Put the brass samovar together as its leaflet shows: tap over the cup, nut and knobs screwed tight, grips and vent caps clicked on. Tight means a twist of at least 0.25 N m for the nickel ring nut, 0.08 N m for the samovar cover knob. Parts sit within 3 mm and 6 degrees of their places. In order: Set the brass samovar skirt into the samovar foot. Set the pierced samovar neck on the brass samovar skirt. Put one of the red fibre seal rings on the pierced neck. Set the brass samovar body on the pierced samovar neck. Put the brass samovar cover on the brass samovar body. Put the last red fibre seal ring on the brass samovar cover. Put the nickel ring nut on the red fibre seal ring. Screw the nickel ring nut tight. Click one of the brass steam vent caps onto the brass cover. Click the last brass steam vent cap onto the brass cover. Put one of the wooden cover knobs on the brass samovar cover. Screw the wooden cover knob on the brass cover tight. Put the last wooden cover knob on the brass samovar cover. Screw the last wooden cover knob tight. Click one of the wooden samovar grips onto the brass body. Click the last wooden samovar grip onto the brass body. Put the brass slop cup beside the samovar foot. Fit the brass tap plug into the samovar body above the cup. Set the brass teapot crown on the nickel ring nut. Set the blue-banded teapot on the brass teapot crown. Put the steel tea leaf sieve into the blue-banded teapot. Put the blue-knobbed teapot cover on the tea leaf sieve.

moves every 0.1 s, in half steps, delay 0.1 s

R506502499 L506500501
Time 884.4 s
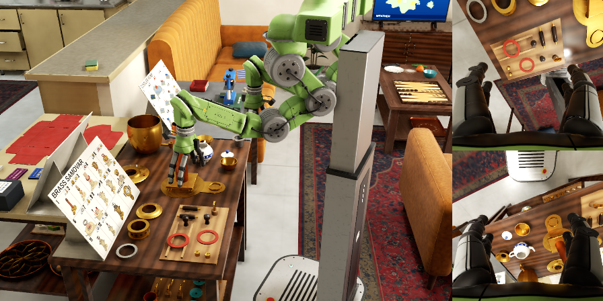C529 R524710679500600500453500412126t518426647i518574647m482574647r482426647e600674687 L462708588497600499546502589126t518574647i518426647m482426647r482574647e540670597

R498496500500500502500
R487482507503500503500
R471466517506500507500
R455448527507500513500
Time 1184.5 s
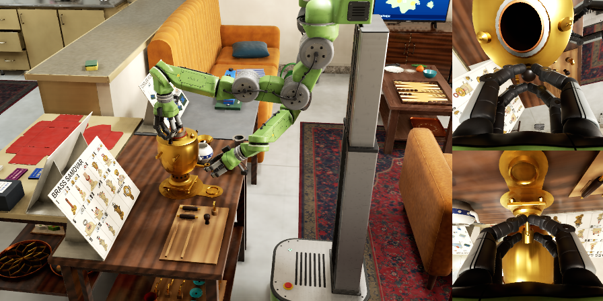C529 R479747654424561523471500404000t519493643i518507643m482517647r482483646e575687698 L440703647501600501587500450006t519512644i518490645m482495643r482505643e520648634

Rt499500500m500485495r500512496 L497496492500538502500i507521489
Rt500501500m500485494r500512495 L495496493500536502500t498483491i507520489
Ri500496499m500483494r500514495 L495496493498530502500i507519490
Rr500513495 Li507518490
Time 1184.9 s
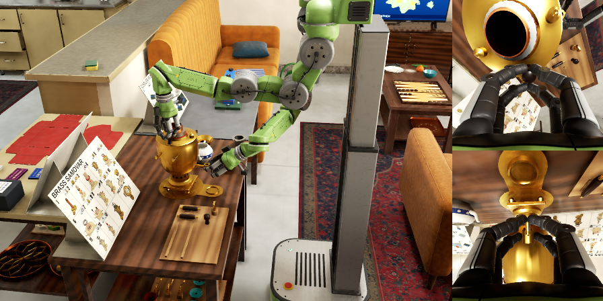C529 R479747653424560523471500404000t519493643i518508643m482517647r482483646e575687698 L439704647502600501571500429000t519509643i518493644m482495643r482505643e519648634

Ri500497499m500484494r500512496 Lt499485493i500522487m500521488r500479488
Rt500499500i500499499m500485494r500511496
Ri500501500m500487495r500509497
Rt500498501i500501500m500488496r500508497 L499494492500500502500t500487494i500519489m500519489r500481489
Rt500494503i500507503m500496499r500502500 L503492493500500500500t499494498i500509496m500509496r500491496
Rt500494503i500507504r500502501 L505490493t499507502i500492502m500493502r500507502
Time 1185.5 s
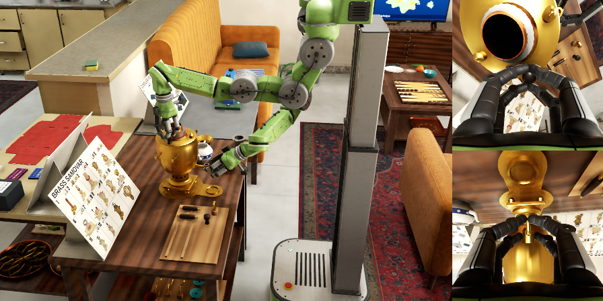C529 R479747654424561523471500404002t519491644i518509643m482518647r482484646e575687698 L439704648502600501569499428000t520507643i518495643m482495643r482505643e519648634

Ri500507504m500494499r500503501 L503490493t499512503i500486503m500486503r500514503
Ri500502501 Lt499513503i500485503m500487503r500513503
Ri500499500m500492498r500504499 Lt499509502i500488502
Rm500492498 Lt499505501i500495501
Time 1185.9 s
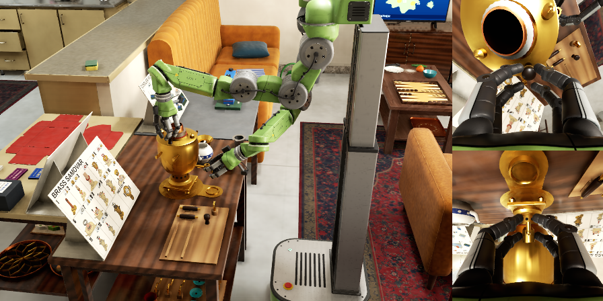C529 R479747653424561523471500404014t519486647i518516647m482518648r482482648e575688698 L438702647502600501570499428023t519520646i518482646m482483646r482517646e519647634

Rm500492498r500506498 Lt500499500i500500501
Rr500507498 Li500502500
Rr500508497 L511498504
Rm500492497r500509497
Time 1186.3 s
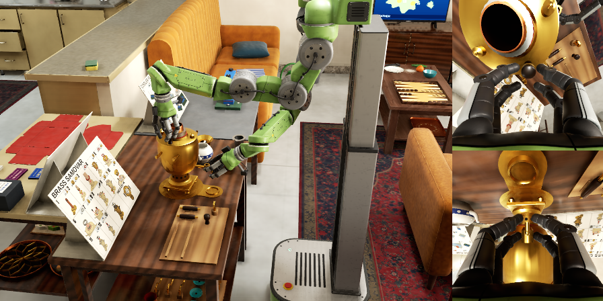C529 R479747653424561523471500404013t519486647i518514647m482517648r482482648e575688698 L438703647502600500570499428025t519521647i518480647m482481646r482519646e519648634

Rm500491497 Lt500499500
Rr500509497 L508498501t499500500m500499500r500501500
Rm500490496r500510496 Lt500506500i500494500m500493500r500507500
R505498503 L510496500t500507500i500493500m500492500r500508500
Rm500489496r500511496 L509484503m500494500r500506500
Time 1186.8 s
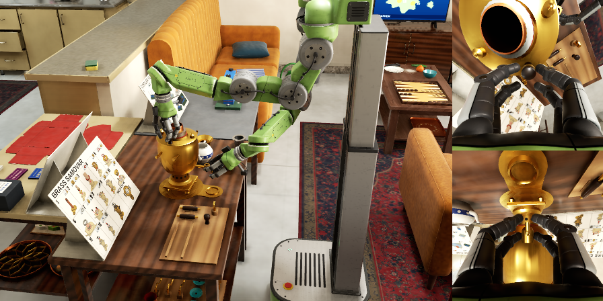C529 R479747653424561523471500404013t519486647i518514647m482517647r482483648e575688698 L439703647502600501569499428030t518523647i518477647m482477647r482523646e519648634

Rr500511496 L509466503
Rm500488496 L511454494
Rr500512496 L515448483500498502500
Rm500487495r500512495 L526466459500494502500
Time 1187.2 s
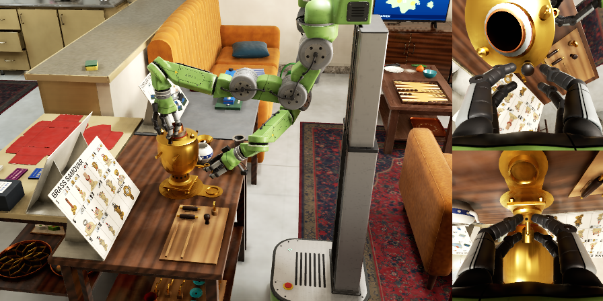C529 R479747654424561523471500404013t519486647i518514647m482517647r482483647e575688698 L440698646503600500570498428038t518527647i518473647m482473647r482527647e520644633

L533490434500492502500
Rm500486495r500513495 L543512416500490502500
L551526406498488502500
Rm500485494r500513495 L558548411498488500500
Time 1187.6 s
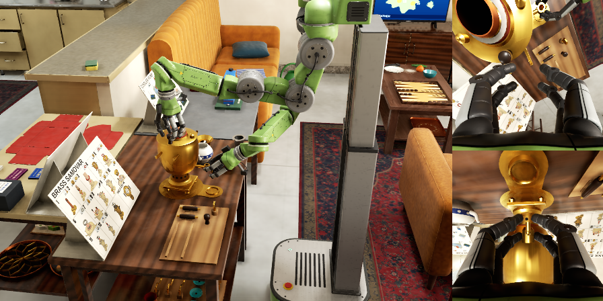C529 R479747654424561523471500404013t519486647i518514647m482517647r482484647e575688698 L446697631501600501574500433038t518527647i518473647m482473647r482527647e529649626

L562568423500488500500
Rm500484494r500514495 L561582439500488500500
Rr500514494 L562592457498490500500
Rm500483494 L561598467498490500500
